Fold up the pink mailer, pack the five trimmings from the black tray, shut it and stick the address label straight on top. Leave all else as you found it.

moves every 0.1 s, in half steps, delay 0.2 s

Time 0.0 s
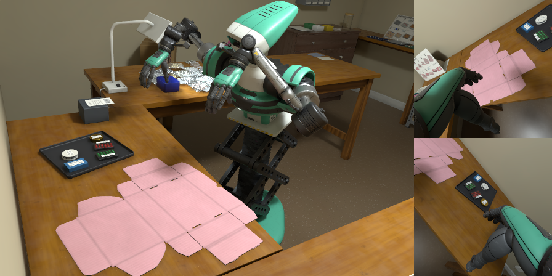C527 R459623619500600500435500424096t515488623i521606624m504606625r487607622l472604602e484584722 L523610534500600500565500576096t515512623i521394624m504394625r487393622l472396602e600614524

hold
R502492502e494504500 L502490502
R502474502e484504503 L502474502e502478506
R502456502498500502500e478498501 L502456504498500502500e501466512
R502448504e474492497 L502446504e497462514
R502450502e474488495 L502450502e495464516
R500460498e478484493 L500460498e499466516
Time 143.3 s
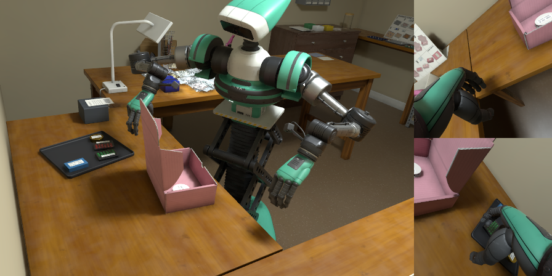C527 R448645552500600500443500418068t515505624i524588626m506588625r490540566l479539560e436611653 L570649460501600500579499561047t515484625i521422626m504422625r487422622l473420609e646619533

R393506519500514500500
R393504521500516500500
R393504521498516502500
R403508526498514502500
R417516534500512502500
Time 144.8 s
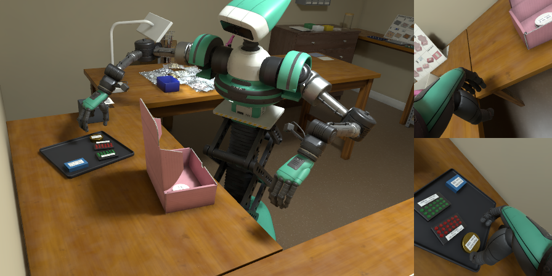C527 R405655568500600500428500430068t515505624i524588626m506588625r490540566l479539560e439602669 L570649460501600500579499561047t515484625i521422626m504422625r487422622l473420609e646619533

R498526506500538500500t500498500
R500526506500538500500
R500528504500532500500
R500530502500522500500
R500538502
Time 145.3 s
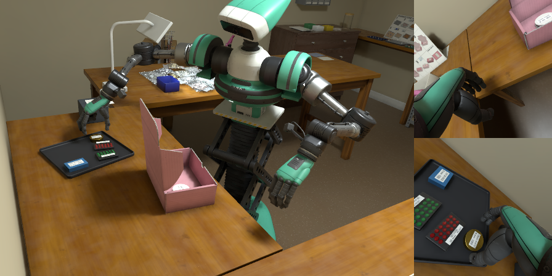C527 R405661569500600499410500456073t515503624i524591626m506591625r490540566l479539560e438606666 L570649460501600500579499561047t515484625i521422626m504422625r487422622l473420609e646619533

R500540500
R500526500
hold
R502500500500502500500
hold
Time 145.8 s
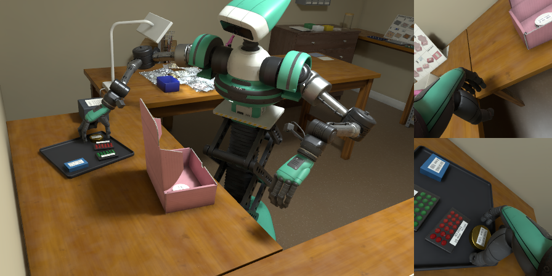C527 R404668569500600499408500460073t515503624i524591626m506591625r490540566l479539560e438609664 L570649460501600500579499561047t515484625i521422626m504422625r487422622l473420609e646619533

R500498500500500500500
Rt500504500i500498500m500497500
Rt500506500i500496500m500495500
Ri500496500m500495500
Rt500505500i500496500m500495500
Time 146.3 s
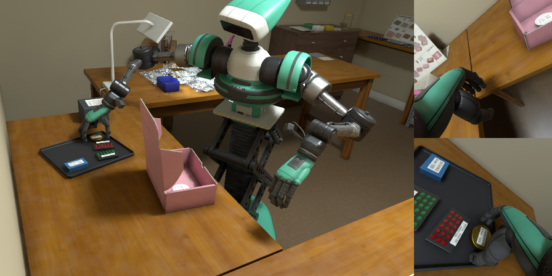C527 R405668569500600500408500460068t515506624i524589626m506589625r490540566l479539560e438609664 L570649460501600500579499561047t515484625i521422626m504422625r487422622l473420609e646619533

Rt500505500i500496500m500495500
Rt500505500i500496500m500495500
Rt500504500i500495500m500495500
Rt500504500i500495500m500495500
Rt500504500i500495500m500495500
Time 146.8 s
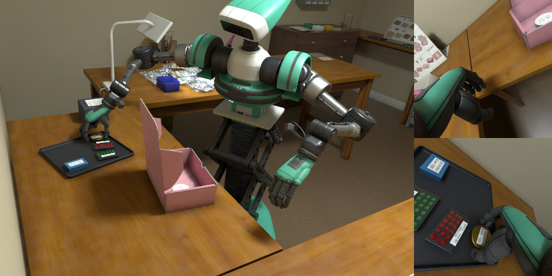C527 R405668569500600500408500460054t515513624i524582626m506581625r490540566l479539560e438609664 L570649460501600500579499561047t515484625i521422626m504422625r487422622l473420609e646619533

Rt500504500i500495500m500495500
Rt500499500i500495500m501500500
Ri500495500
Rt500505499i500499499m500497499
Rt501513499i500497500m500494499r500500498l500501498
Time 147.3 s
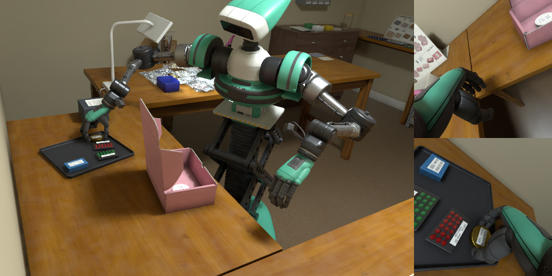C527 R405668569500600500408500460049t515513624i524576626m507578625r490540566l479539560e438609664 L570649460501600500579499561047t515484625i521422626m504422625r487422622l473420609e646619533

Rt501520497i499494499m499491498r500500497l501500497
R500494500i499492499l501500497
R500462498t501518497i499490498m500490498r500500497l501500497
R504428496r500500497
R522422495500494500500l500500498
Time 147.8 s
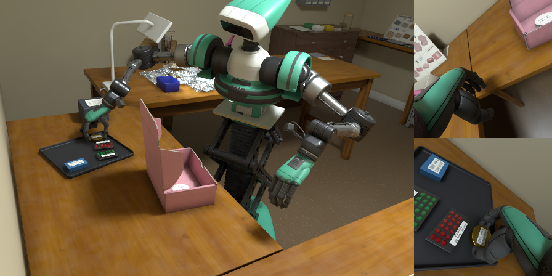C527 R405665569500600499408500460046t515516624i524576625m506577625r490540562l479539556e438608664 L570649460501600500579499561047t515484625i521422626m504422625r487422622l473420609e646619533

R546438490500488500500i499491499r500500497l500500498
R571462483500482500500
R591480478502478500500r500501497l500501498e498498492
R601486473502474500500e495502486
R603486471500474498500
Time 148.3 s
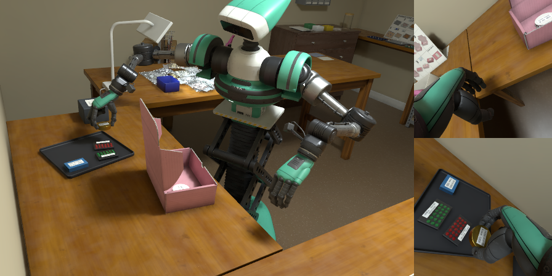C527 R419652565500600500414500449046t515515624i524576626m507577625r490540558l479540553e438606664 L570649460501600500579499561047t515484625i521422626m504422625r487422622l473420609e646619533

R603490469500474498500r500501499l500501499
R603488467500474500500
R605490469500472500500
R605490471500472498500r499501499l500501499
R605490471500474498500
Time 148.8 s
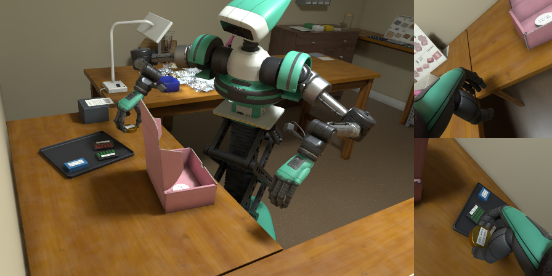C527 R447649557499600500429499430046t515515624i524576626m507577625r490542557l478541552e436611656 L570649460501600500579499561047t515484625i521422626m504422625r487422622l473420609e646619533

R605488469500474500500
R603488471500474500500e507524428
R601488473502474500500e509518426
R599488472502474500500
R597490466500476498500
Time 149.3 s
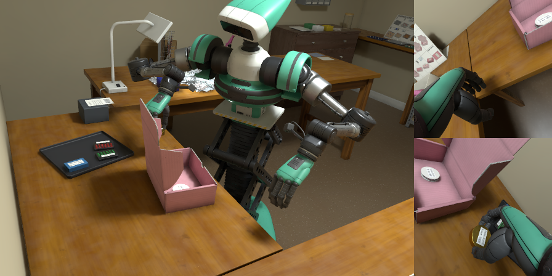C527 R474646549500600500448500415046t515515624i524576626m507577625r489542556l478542551e438618638 L570649460501600500579499561047t515484625i521422626m504422625r487422622l473420609e646619533

R580494446500490498500
R559496425500508498500
R544498408500522500500
R532498398498528500500
R525500397498530500500e562488403
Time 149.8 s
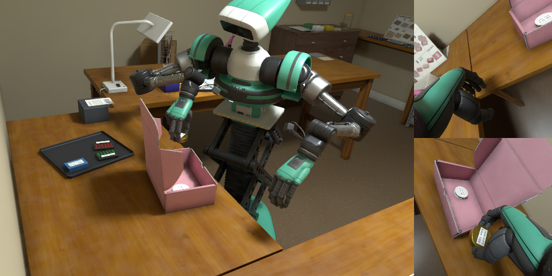C527 R493644533500600501450501413046t515515624i524576626m507577625r489542556l478542551e447623611 L570649460501600500579499561047t515484625i521422626m504422625r487422622l473420609e646619533

R522504399498532500500e564482413
R513508397498536500500e570478419
R507508398498538500500e569462425
R502512402498538500500e571460433
R496518414498536500500
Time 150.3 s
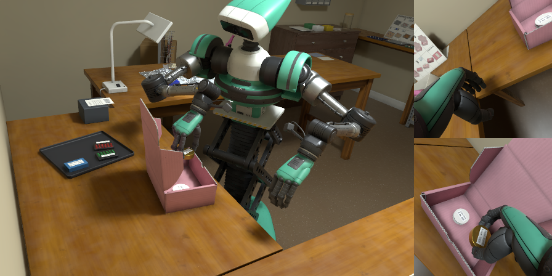C527 R499646505501600501426501433046t515515624i524576626m507577625r489542556l478542551e465617587 L570649460501600500579499561047t515484625i521422626m504422625r487422622l473420609e646619533

R489538438496524500500
R482556461496512500500
R479560481
R482554493
R490546498
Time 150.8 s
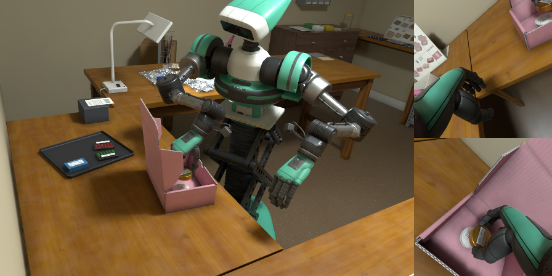C527 R496657490501600501415501447046t515515624i524576626m507577625r489542556l478542551e478616579 L570649460501600500579499561047t515484625i521422626m504422625r487422622l473420609e646619533

R496538502
R498520502
hold
R500500502
R500500502500500502500
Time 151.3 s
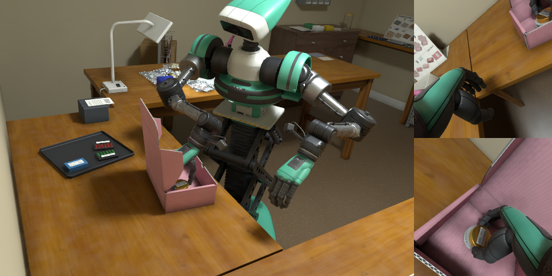C527 R495664490501600500415501447046t515515624i524576626m507577625r489542556l478542551e478620580 L570649460501600500579499561047t515484625i521422626m504422625r487422622l473420609e646619533

hold
Rt500514498i499493499m500493498
R500498500t500505500i500498500m500497500
Rt500499500i500501500m500501500
R500496500t500499500i500501500m500501500
Rt500499500i500502500m500502500
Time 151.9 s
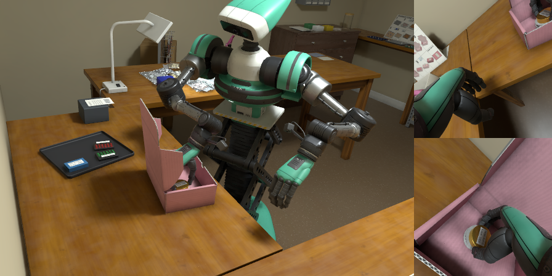C527 R495664490500600500415500447047t515514624i524576626m507578626r489542556l478542551e478620580 L570649460501600500579499561047t515484625i521422626m504422625r487422622l473420609e646619533

R502492500t500498500i500503500m500502500
R504482502t500495500i500507500m500505500r500499501l500499501
R512450505t500493500i500509500m500508500r501497503l500500503e496476494
R521420513500498500500r500499506l500499504e492464492
R523418533500492500500t500497500r500499505l501497504
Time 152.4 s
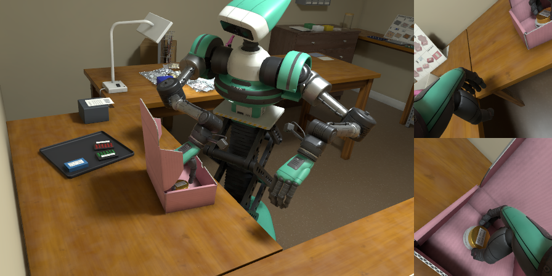C527 R496661490500600500415500447057t515510624i524582626m507582626r490542557l478541551e477618580 L570649460501600500579499561047t515484625i521422626m504422625r487422622l473420609e646619533

R520440555502482500500l501498505
R507466574502472500500r500500502
R496484588500466500500r500500502e414496556
R488492601502462500500r500500502l501500502e407490570
R483494605502462500500r500500502e415498580
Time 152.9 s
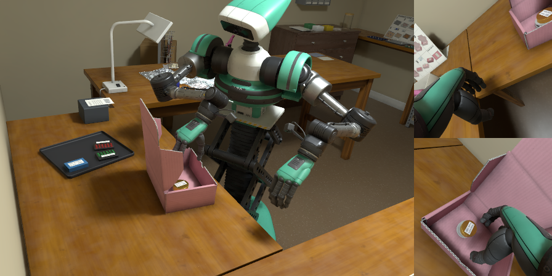C527 R500646503499600499424499435066t515506624i524587626m507587626r490540563l478539558e464615587 L570649460501600500579499561047t515484625i521422626m504422625r487422622l473420609e646619533

R479498607502466500500r500500502e424508589
R473504607502468500500e430506599
R469504603502468498500
R462502594504470498500
R441502563504488500500
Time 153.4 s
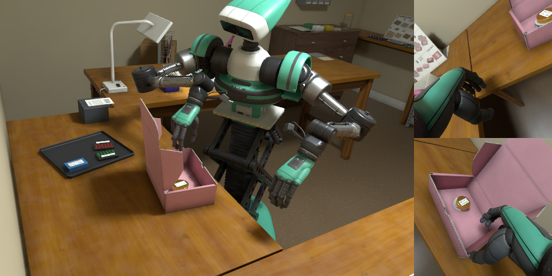C527 R495645531499600498449498414066t515506624i524587626m507587626r490540566l479539560e444615612 L570649460501600500579499561047t515484625i521422626m504422625r487422622l473420609e646619533

R421504528502508500500
R404504498502522500500
R393502481500528500500
R389502475500530500500
R391502475500530500500
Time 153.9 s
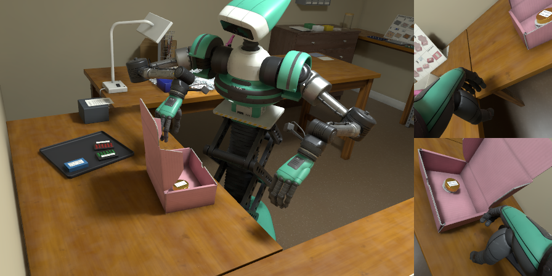C527 R475645541499600500448499415066t515506624i524587626m507587626r490540566l479539560e437613630 L570649460501600500579499561047t515484625i521422626m504422625r487422622l473420609e646619533

R391504475500532500500
R391504475500532500500
R391502475500530502500
R393502475498528502500
R403510484498526502500
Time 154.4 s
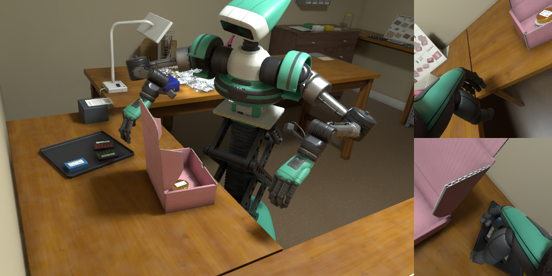C527 R446646534500600501426501433066t515506624i524587626m507587626r490540566l479539560e437613631 L570649460501600500579499561047t515484625i521422626m504422625r487422622l473420609e646619533

R418518500500524502500
R441532529500514502500
R462542548
R482530539
hold
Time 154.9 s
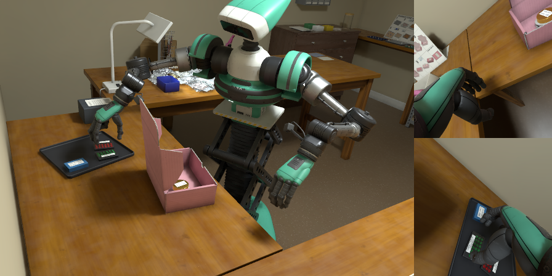C527 R424652535500600501415500448066t515506624i524587626m507587626r490540566l479539560e437614635 L570649460501600500579499561047t515484625i521422626m504422625r487422622l473420609e646619533

R502500500
hold
hold
hold
R500510504t500494500i500506500m500506500
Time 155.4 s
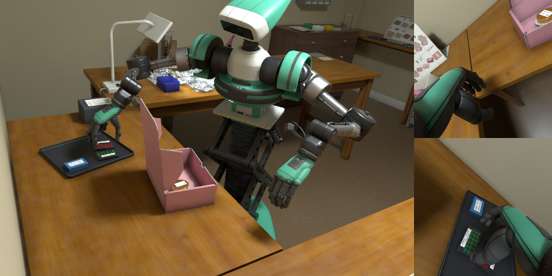C527 R423655538499600500415500448066t515506624i524587626m507587626r490540566l479539560e437614637 L570649460501600500579499561047t515484625i521422626m504422625r487422622l473420609e646619533

R500522504498498498500t500488500i500512500m500512500
R498530504t500485499i499512500m500516500e499500512
R498530504500498500500
R500530504500498500500t500495499i500505499
R502530504
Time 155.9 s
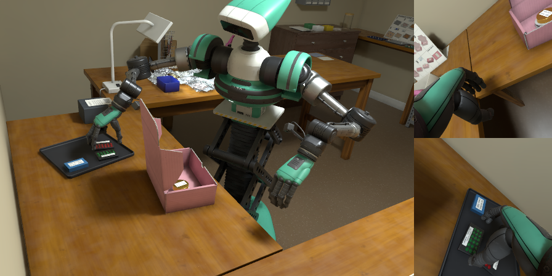C527 R423660539500600500415500447093t515493624i524600626m507601626r490540566l479539560e436614638 L570649460501600500579499561047t515484625i521422626m504422625r487422622l473420609e646619533

R500534504
R500534502
R500520500
R502506500
hold
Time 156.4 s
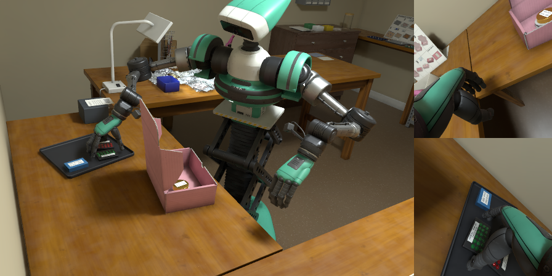C527 R423668540500600500416500446096t515490623i524604625m507604626r490540566l479539560e437617639 L570649460501600500579499561047t515484625i521422626m504422625r487422622l473420609e646619533

hold
Rt500506501i500496501m500498500
Rt500508501i500494501m500496500
Ri500494500
Rt500505500i500496500m500496500
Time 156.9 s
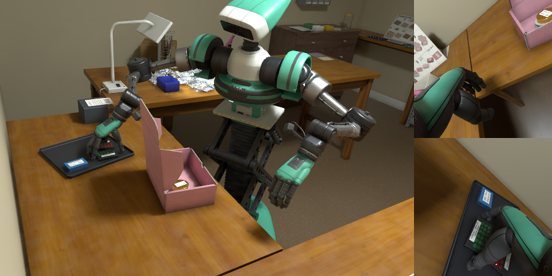C527 R423668540500600500416500446094t515493624i524601625m507603626r490540566l479539560e437617639 L570649460501600500579499561047t515484625i521422626m504422625r487422622l473420609e646619533

Rt500504500i500497500m500496500
Rt500504500i500496500m500496500
Rt500505500m500496500
Rt500505500i500497500m500496500
Rt500505500i500496500m500496500
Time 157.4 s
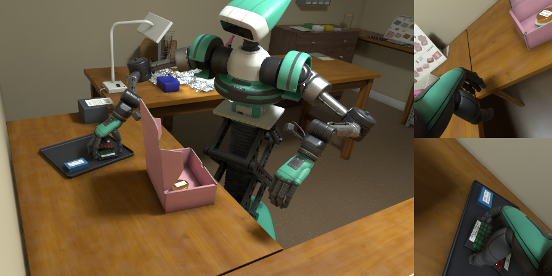C527 R423668540500600500416500446079t515501624i524593626m507597626r490540566l479539560e437617639 L570649460501600500579499561047t515484625i521422626m504422625r487422622l473420609e646619533

Rt500504500m500496500
Rt500499500i500501500m500495500
Rm500495500
Rt500504500i500498500m500499500
Rt500513500i500494500m500498499r500500498l500500498
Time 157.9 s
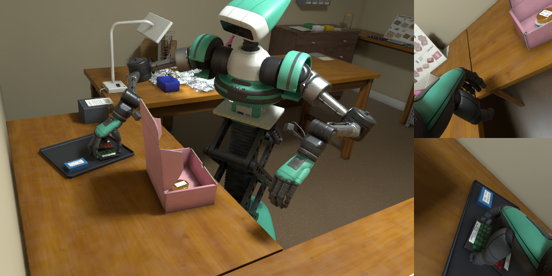C527 R423668540500600500416500446074t515503624i524593626m507591626r490540566l479539560e437617639 L570649460501600500579499561047t515484625i521422626m504422625r487422622l473420609e646619533

Rt501520499i499491500m500495499r500500497l500500497
R500494500t501519499i499491500m500492499
R500462500t501519499i499490500m500490499r500500497l501500497
R504430500i499489500r500500497
R522426501500496500500l501501498
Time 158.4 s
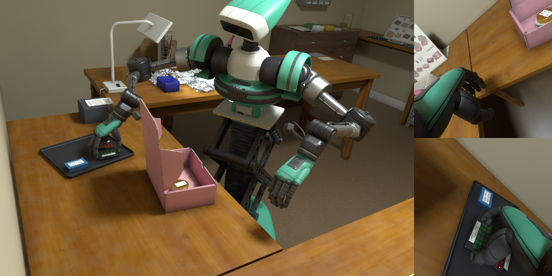C527 R423665540500600499416500446070t515506624i524591625m507592625r490540563l479539557e437616639 L570649460501600500579499561047t515484625i521422626m504422625r487422622l473420609e646619533

R542440504500490500500r500500497l500500498
R566460505502482500500
R588476506502476500500r500501497l500500498e498490502
R600484508500474500500
R605486511500474500500
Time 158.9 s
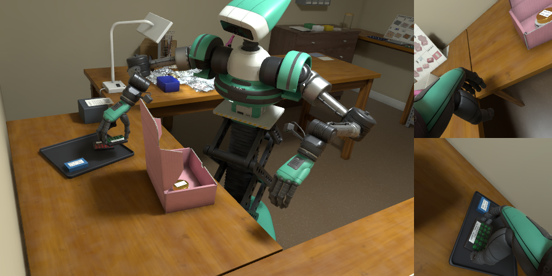C527 R437652540500600500423500436070t515506624i523591625m507591625r490540558l479539553e436613640 L570649460501600500579499561047t515484625i521422626m504422625r487422622l473420609e646619533

R607486511500474500500r500501499l500501499
R609486509502472498500
R609486511502472498500
R607486511500474500500r499501499l500501499e503502470
R605486509500474500500
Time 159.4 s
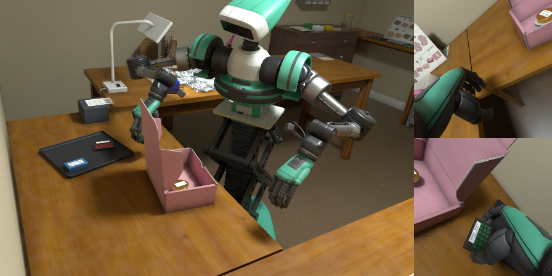C527 R465648543500600500441499419070t515506624i523591625m507591625r490541557l478541552e437614636 L570649460501600500579499561047t515484625i521422626m504422625r487422622l473420609e646619533

R600488506502474498500
R590490490502482498500
R575490469500492500500
R553492436500508500500
R534496410500522500500
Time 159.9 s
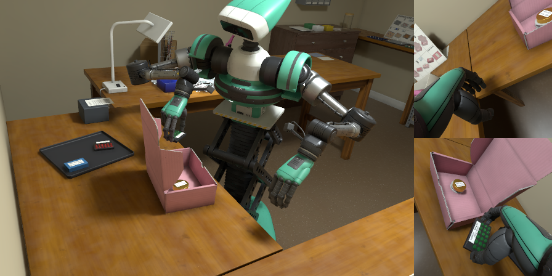C527 R490645541499600500456499410070t515506624i523591625m507591625r490542556l478542551e440616621 L570649460501600500579499561047t515484625i521422626m504422625r487422622l473420609e646619533

R524498403500528500500e554496400
R520502409500530500500e556492413
R509502424498534500500e551492430
R497504438498536500500
R482510453498536500500
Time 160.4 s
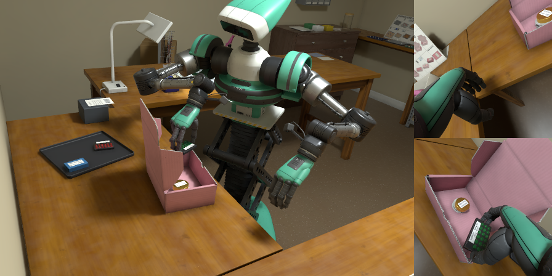C527 R496645518500600501435500424070t515506624i523591625m507591625r490542556l478542551e454616597 L570649460501600500579499561047t515484625i521422626m504422625r487422622l473420609e646619533

R472514463498536500500
R473528473498530500500
R477540479500522500500
R481552487500512500500
R482560491
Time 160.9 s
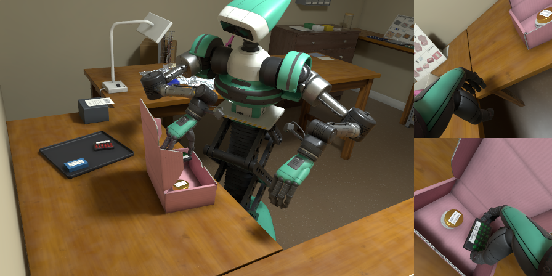C527 R491651509500600501416501445070t515506624i523591625m507591625r490542556l478542551e461617590 L570649460501600500579499561047t515484625i521422626m504422625r487422622l473420609e646619533

R486558497
R492552500e500514508
R498544502
R500536502
R500520502
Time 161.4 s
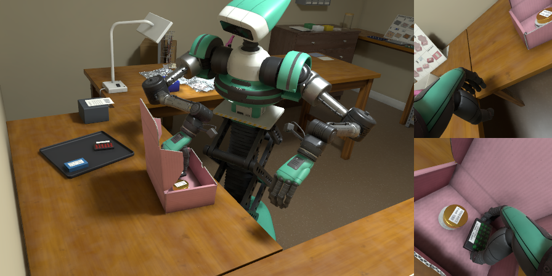C527 R488665507500600501415500447070t515506624i523591625m507591625r490542556l478542551e462622592 L570649460501600500579499561047t515484625i521422626m504422625r487422622l473420609e646619533

R500506500
hold
hold
Rt500514500i500493501m499493500r500501500
R502496502t500505500i500498500m500498500
Rt500499500i500501500m500501500r500499500
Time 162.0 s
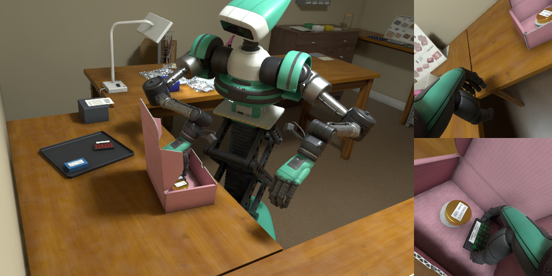C527 R488668507500600500415500447070t515506624i523591625m507591625r490542556l478542551e462624593 L570649460501600500579499561047t515484625i521422626m504422625r487422622l473420609e646619533

R500496500500502502500t500499500i500501500m500501500r500499500
R498494500t500498500i500502500m500502500
R500484502500500500500t500498500i500502500m500502500
R504450504t500493500i500505500m500505500r500500501l500499501
R510416506t500491500i500507500m500508500r500498503l501498503
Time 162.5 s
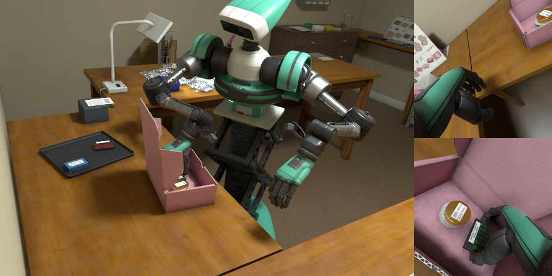C527 R488667508500600500415500447075t515503624i524593625m507594625r490542556l478541551e462623592 L570649460501600500579499561047t515484625i521422626m504422625r487422622l473420609e646619533

R522410509500498500500i500505500m500505500r500499506l501498505e497464484
R531426513500494500500r500499504l500500504e497468488
R531448521500482500500r500500503l500500502
R529466527500468500500r500500502l500500502
R522482537500462500500r500500502
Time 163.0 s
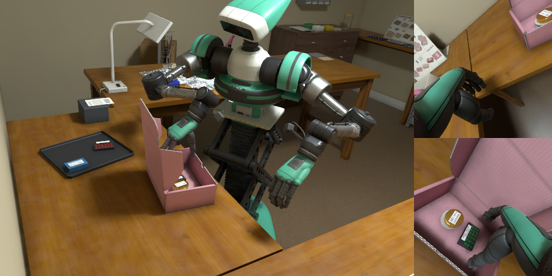C527 R494647511500600500419500442091t515494624i524600625m507600625r490540562l478540556e461616590 L570649460501600500579499561047t515484625i521422626m504422625r487422622l473420609e646619533

R512490546500462500500r500500502
R499494562500464500500r500500502l501500502
R487496579500468500500r500500502
R478498591500470500500r500500502e440500589
R470502597502468498500e439494607
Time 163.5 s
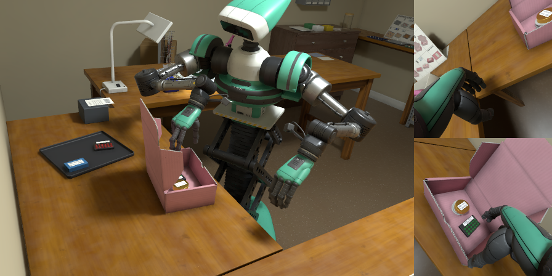C527 R496644525499600499442498418091t514494624i524600625m507600625r490540565l479539559e450617603 L570649460501600500579499561047t515484625i521422626m504422625r487422622l473420609e646619533

R456502586502468498500e445488619
R439500567502468500500
R416500540502468500500
R399502517502466500500
R390500507500466498500
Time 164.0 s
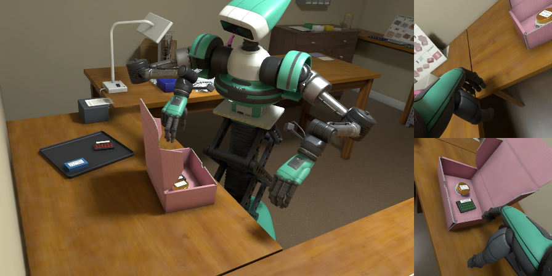C527 R482645545499600499469499405091t514494624i524600625m507600625r490540566l479539559e437613634 L570649460501600500579499561047t515484625i521422626m504422625r487422622l473420609e646619533

R388500505500466498500
R388500503500466500500
R388502501498466500500
R388504501498466500500
R390504501500464500500
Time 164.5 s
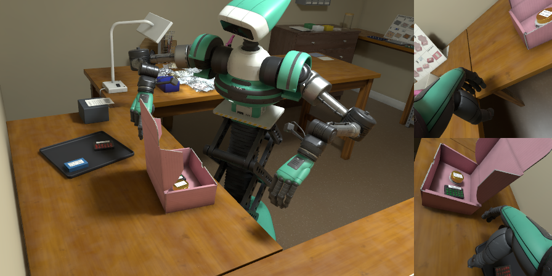C527 R453645546500600499500499400091t514494624i524600625m507600625r490540566l479539559e436608653 L570649460501600500579499561047t515484625i521422626m504422625r487422622l473420609e646619533

R392504503500464500500
R394504507500466502500
R404512512500470502500e497500476
R417522522500474502500e499502484
R440536541500484502500
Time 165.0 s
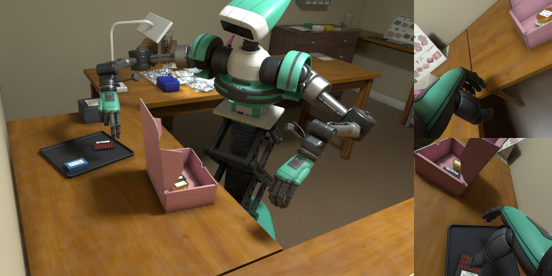C527 R424647547501600500531499405091t514494624i524600625m507600625r490540566l479539559e435608650 L570649460501600500579499561047t515484625i521422626m504422625r487422622l473420609e646619533

R462542554
R482528539
R495510514
R500500502500500500500
R500500500
